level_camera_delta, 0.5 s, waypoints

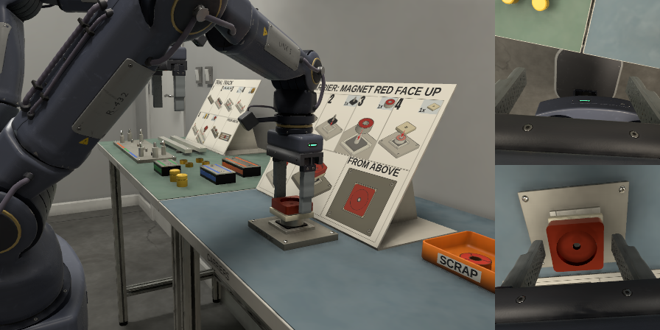R 80 213 731, 0 100 0, -45 0 90, 73. L -178 60 963, 0 100 0, 55 0 -84, 110. Camera 275, 0 20 98, 100 -1 0

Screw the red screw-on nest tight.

R500501500500500500473 L500500500500500500500
